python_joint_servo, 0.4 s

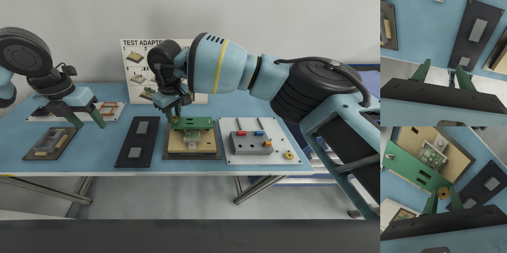R joints 122 0 -91 71 -85 91 -158, 523 59 963, 0 0 -100, -75 66 0, 29. L joints 121 62 -82 113 96 -100 -128, 455 314 1002, 0 0 -100, 1 -100 0, 62. Torso joints 404. Base. Head 0 50. Camera 192 0 1304, 64 0 -77, 0 -100 0
right.servo_j([2.125, -0.004, -1.581, 1.235, -1.485, 1.594, -2.753])
right.gripper.move(0.029)
left.servo_j([2.117, 1.084, -1.431, 1.977, 1.684, -1.749, -2.228])
left.gripper.move(0.062)
torso.move(0.404)
base.move(0.000, 0.000, 0.000)
head.move(0.000, 0.872)

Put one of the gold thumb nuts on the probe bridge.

right.servo_j([2.113, -0.004, -1.589, 1.236, -1.493, 1.583, -2.753])
right.gripper.move(0.000)
left.servo_j([2.117, 1.084, -1.431, 1.976, 1.684, -1.750, -2.229])
head.move(0.001, 0.870)
